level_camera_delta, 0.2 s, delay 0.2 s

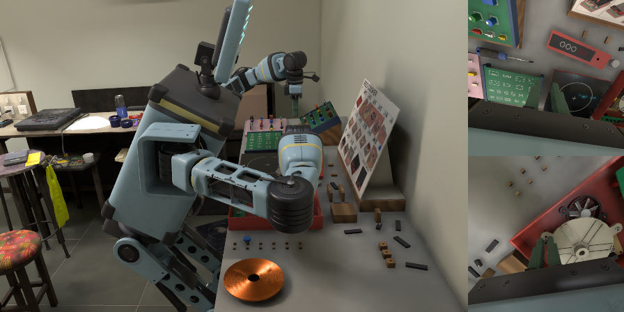R 150 598 1012, -1 100 0, -88 -1 48, 8. L 216 478 1521, 0 100 0, -9 0 -100, 21. Base. Camera 673, -3 39 92, 100 7 0

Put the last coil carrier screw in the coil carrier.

R500520499500500499492 L500500500
